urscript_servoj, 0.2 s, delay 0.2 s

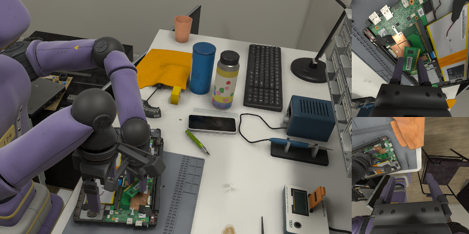R joints 125 39 -84 75 -76 116 -139, 415 -183 268, 0 0 -100, 0 -100 0, 68. L joints 118 8 -123 80 -65 65 126, 418 5 56, 0 1 -100, -90 44 0, 29. Torso joints 229. Camera 594 -563 786, -12 75 -65, 98 20 6
servoj([2.1746, 0.6765, -1.4621, 1.3163, -1.3182, 2.0172, -2.4249]) # right
rq_move(0) # right
servoj([2.0549, 0.1378, -2.1451, 1.3998, -1.1392, 1.1378, 2.1914]) # left
rq_move(146) # left
set_torso([0.229])

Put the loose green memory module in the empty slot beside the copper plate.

servoj([2.1743, 0.6755, -1.4622, 1.3155, -1.3184, 2.0166, -2.4247]) # right
servoj([2.1047, 0.0477, -2.1998, 1.4597, -1.0825, 1.0569, 2.8443]) # left
rq_move(160) # left
